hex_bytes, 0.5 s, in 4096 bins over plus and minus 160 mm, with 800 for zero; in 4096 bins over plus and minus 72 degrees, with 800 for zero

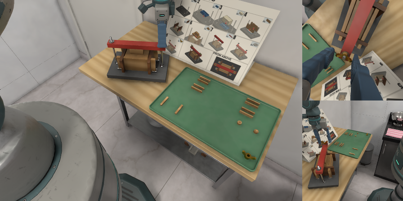R 23 448 663, 0 100 0, 4 0 100, 50. Camera 1412, -4 80 60, 100 5 0

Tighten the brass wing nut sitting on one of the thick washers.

90278C7F07FF7FF22E72B
